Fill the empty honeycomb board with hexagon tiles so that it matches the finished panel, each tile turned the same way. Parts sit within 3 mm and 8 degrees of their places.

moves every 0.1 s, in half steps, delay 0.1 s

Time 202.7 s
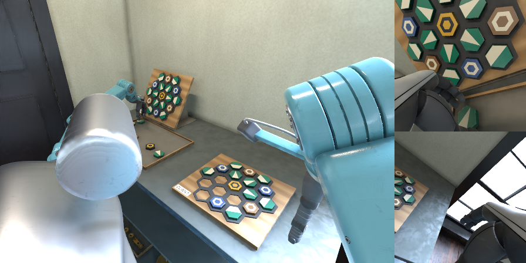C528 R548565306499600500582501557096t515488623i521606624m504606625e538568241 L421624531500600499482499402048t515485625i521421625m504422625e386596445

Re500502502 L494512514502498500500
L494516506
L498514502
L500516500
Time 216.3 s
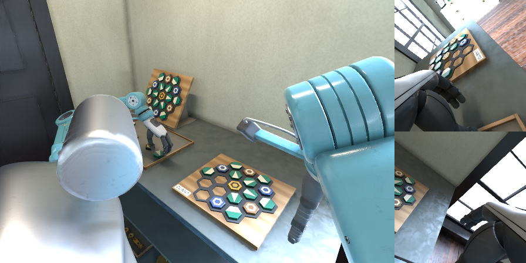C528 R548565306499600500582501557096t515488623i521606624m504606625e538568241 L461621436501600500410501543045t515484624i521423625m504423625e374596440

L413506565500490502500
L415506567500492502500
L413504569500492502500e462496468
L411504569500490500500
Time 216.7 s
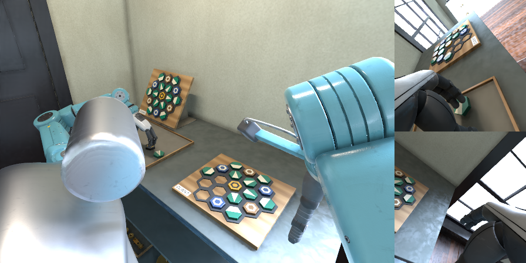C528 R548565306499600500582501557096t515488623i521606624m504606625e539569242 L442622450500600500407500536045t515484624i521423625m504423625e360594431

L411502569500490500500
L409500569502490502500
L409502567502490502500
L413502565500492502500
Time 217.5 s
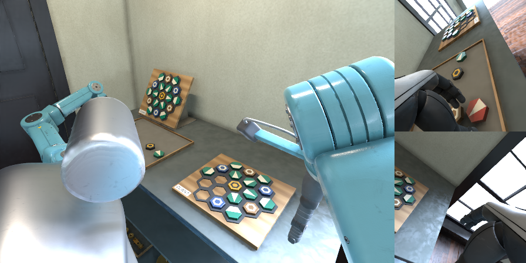C528 R548565306499600500582501557096t515488623i521606624m504606625e539569242 L404623478501600499403501524045t515484624i521423625m504423625e355593426

L464508532502496502500
L476508522
L486512514
L494516506
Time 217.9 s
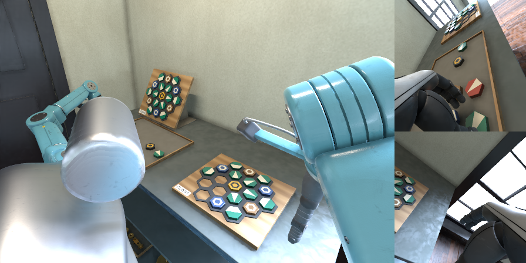C528 R548565306499600500582501557096t515488623i521606624m504606625e539569242 L396624485501600500402501520045t515484624i521423625m504423625e358593428

L498518502
L500516500
L500514500
L500508500
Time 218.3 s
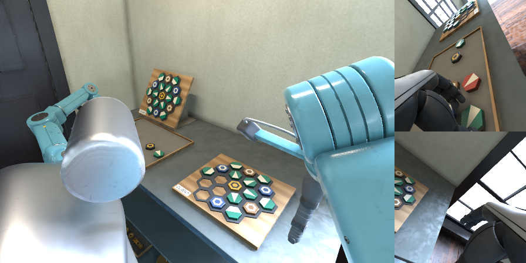C528 R548565306499600500582501557096t515488623i521606624m504606625e539569242 L395628486500600500402500520045t515484624i521423625m504423625e358593428

hold
hold
L500500500500498500500t500502500i500497500m500498500
L502502500
L502504500
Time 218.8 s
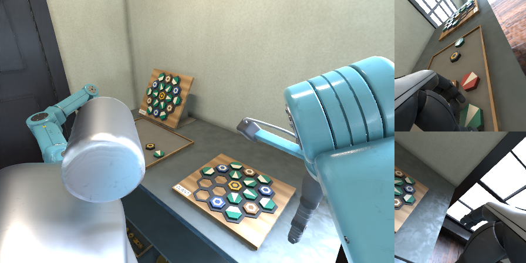C528 R548565306499600500582501557096t515488623i521606624m504606625e539569242 L395629486500600500402500520046t515484624i521423625m504422625e357593428

L500508500
L500510498
L500510498
L500510500
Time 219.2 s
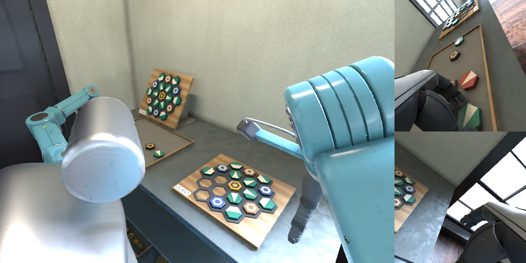C528 R548565306499600500582501557096t515488623i521606624m504606625e539569242 L395631486500600500402500520049t515485624i521421625m504421625e357593427

L500510502
L500508502
L502506500
hold
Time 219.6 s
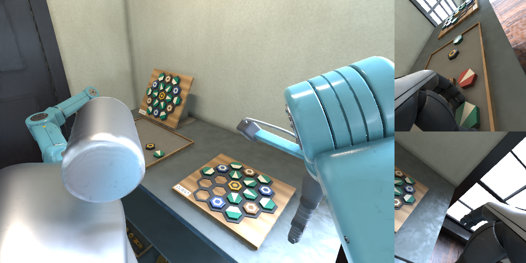C528 R548565306499600500582501557096t515488623i521606624m504606625e539569242 L395633486500600500402500520049t515485624i521421625m504421625e357593427

L500502498
hold
hold
hold
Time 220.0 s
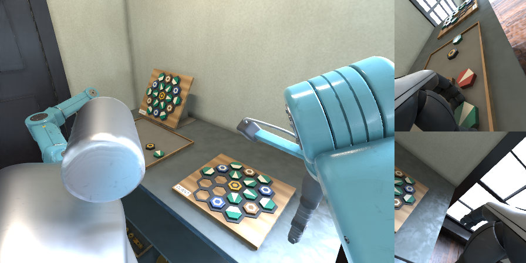C528 R548565306499600500582501557096t515488623i521606624m504606625e539569242 L395633486500600500402500520049t515485624i521421625m504421625e356593427

Lt500495500i500505500m500505500
hold
Lt500495500i500505500m500505500
Lt500499500i500505500m500505500
Lt500498500i500501500m500501500
Lt501492499i500503499m500502499
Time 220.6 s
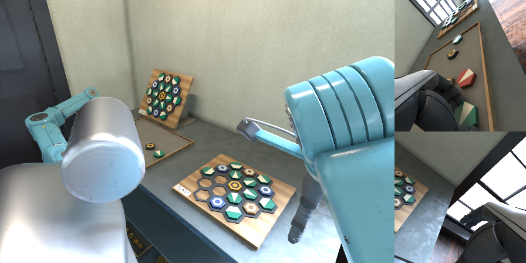C528 R548565306499600500582501557096t515488623i521606624m504606625e539569242 L395633486500600500402500520041t515483625i521426625m504426626e356593427

Lt501486498i500506499m500503499
Lt501486498i500507499
Lt501486498i500509499m500506499
L500496500
L500490500m500506498
L500482500
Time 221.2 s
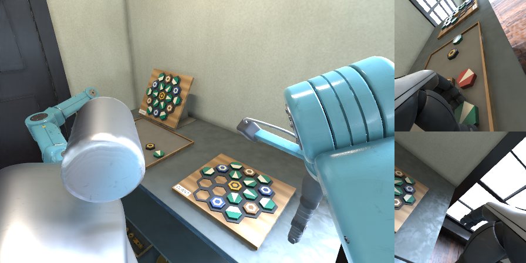C528 R548565306499600500582501557096t515488623i521606624m504606625e539569242 L395633486500600500402500520039t515480625i521426625m504426626e357593427

L500474500
L504470498
L510474494500498500500
L522478486500496500500
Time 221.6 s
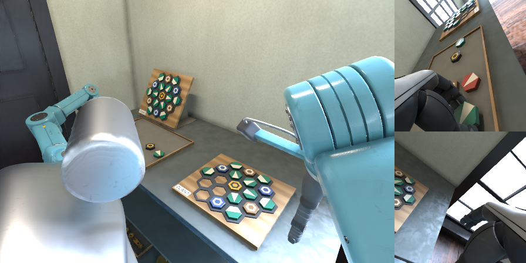C528 R548565306499600500582501557096t515488623i521606624m504606625e539569242 L396628486500600500402500520039t515481625i521427625m504426625e357593428

L534484478500496500500
L550486470500494500500
L564488463500492500500
L572488455500492500500
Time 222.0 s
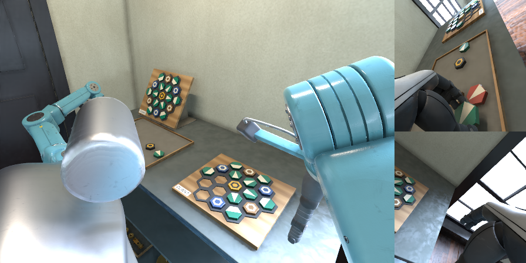C528 R548565306499600500582501557096t515488623i521606624m504606625e539569242 L401625483500600500401500517039t515481625i521427625m504426625e355592426

L580490447500492498500
L587492441500490498500
L591494439498490498500
L593496441498490498500
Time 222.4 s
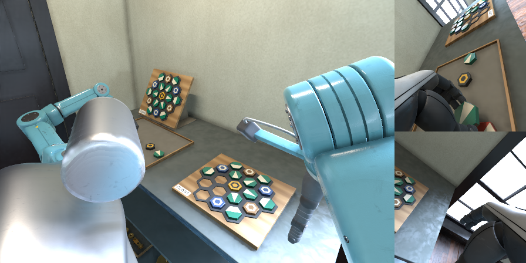C528 R548565306499600499582501557096t515488623i521606624m504606625e539569242 L417622472499600500401499511039t515481625i521427625m504426625e353591423

L593496443500490498500
L592496445500490498500e526510528
L592494445500490498500
L592492447500490498500
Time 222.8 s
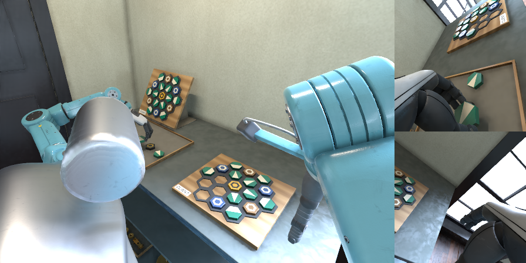C528 R548565306499600500582501557096t515488623i521606624m504606625e539569242 L440621458500600500400500502039t515481625i521427625m504426625e357591427

L592494445498490500500t500486497m501505499
L590496445498490500500
L591498443500490500500
L589498443500490498500
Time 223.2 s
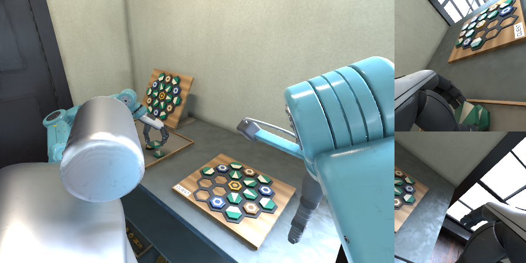C528 R548565306499600499582501557096t515488623i521606624m504606625e539569242 L460620447499600500400499495039t515481625i521427626m504426625e369596438

L588498445500490498500
L588500445500490498500
L590500445500488500500
L592502445500488500500e620510517
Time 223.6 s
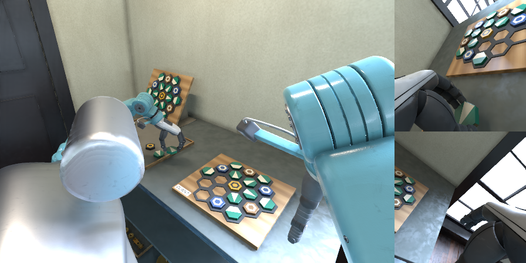C528 R548565306499600499582501557096t515488623i521606624m504606625e539569242 L479620435500600500401500487039t515480624i521427626m505426625e391602447

L592504445500490500500
L592504445500490498500
L590502445500490498500
L586504445500492500500
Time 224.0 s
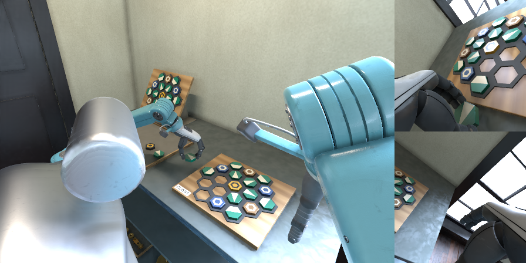C528 R548565306499600499582501557096t515488623i521606624m504606625e539569242 L499620423500600500402500479039t515480624i521427626m505426625e418604449

L580506447500492500500
L572506451500492498500
L562506459502492498500e566490473
L550506466502494498500
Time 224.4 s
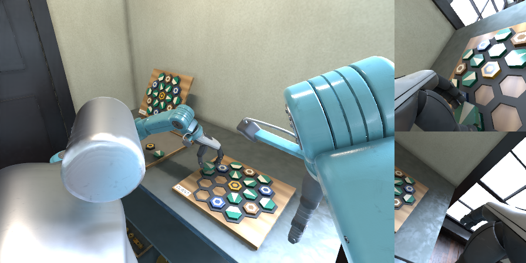C528 R548565306499600499582501557096t515488623i521606624m504606625e539569242 L515621413499600499404499473039t515480624i521427626m505426625e439604443

L538508474500496498500
L526512482
L516516490500498500500
L508518496
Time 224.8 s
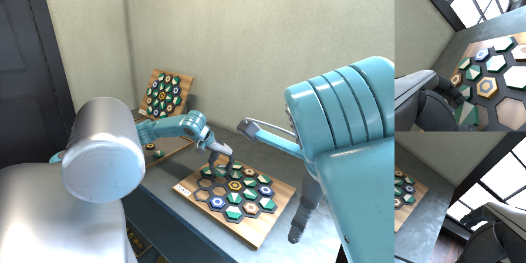C528 R548565306499600499582501557096t515488623i521606624m504606625e539569242 L526623406500600500405500469039t515480624i521427626m505426625e448603439

L502518500
L500516500
L500514498t502486497
L500508498
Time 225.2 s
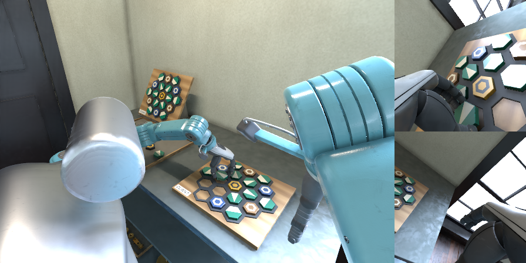C528 R548565306499600500582501557096t515488623i521606624m504606625e539569242 L527627405500600500405500469039t515480624i521427626m505426625e448605438

hold
hold
L500502502
L500502502500496500500
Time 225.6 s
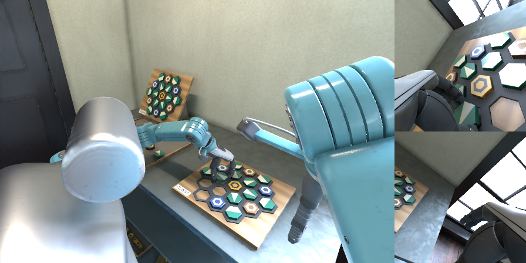C528 R548565306499600500582501557096t515488623i521606624m504606625e539569242 L527628405500600500405500469039t516480624i521426626m505426625e448606438

L500504500
L500504500
L500506500
L500506500
